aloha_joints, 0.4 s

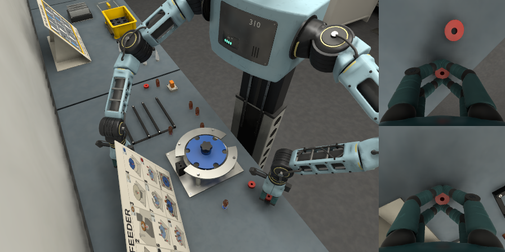R joints 58 26 -88 57 -109 64 0, 527 -197 865, 0 1 -100, -82 -57 -1, 0, tips 19 -4 130, 19 7 130, -19 2 128, -19 -5 130. L joints 64 71 -124 121 42 -49 86, 251 292 865, 0 0 -100, -97 -25 0, 0, tips 20 2 130, 19 -4 129, -19 -3 129, -19 6 129. Torso joints 878. Base. Camera 742 397 1753, -45 -47 -76, -70 71 -2
[1.111, 1.241, -2.168, 2.104, 0.736, -0.853, 1.493, 0.00, 0.020, 0.002, 0.130, 0.019, -0.004, 0.129, -0.019, -0.003, 0.129, -0.019, 0.006, 0.129, 1.004, 0.457, -1.541, 0.999, -1.895, 1.108, 0.006, 0.00, 0.019, -0.004, 0.130, 0.019, 0.007, 0.130, -0.019, 0.002, 0.128, -0.019, -0.005, 0.130, 0.878, 0.000, 0.000, 0.000]

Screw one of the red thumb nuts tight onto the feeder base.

[1.123, 1.262, -2.164, 2.134, 0.742, -0.872, 1.484, 0.00, 0.019, -0.002, 0.129, 0.019, 0.001, 0.127, -0.019, 0.003, 0.127, -0.019, 0.001, 0.127, 1.015, 0.472, -1.539, 1.030, -1.895, 1.124, 0.019, 0.00, 0.019, 0.002, 0.127, 0.019, -0.004, 0.125, -0.019, -0.005, 0.125, -0.019, 0.005, 0.125, 0.878, 0.000, 0.000, 0.000]
